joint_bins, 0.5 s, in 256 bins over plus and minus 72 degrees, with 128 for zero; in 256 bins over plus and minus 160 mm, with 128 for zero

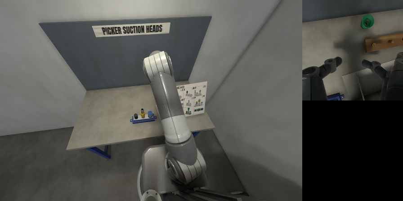R joints -19 45 -28 84 1 54 77, 730 -37 136, 15 -15 -98, -20 -97 11, 55, tips 0 -43 169, 30 124 158, 0 36 163, -30 125 157. Torso joints 776. Base. Head -7 52. Camera 15 148 819, 62 -8 -78, -12 -99 0

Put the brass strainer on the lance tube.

141 137 123 126 148 111 148 84 128 128 128 128 127 129 128 126 127 128 127 129 128 128 128 128 128 128
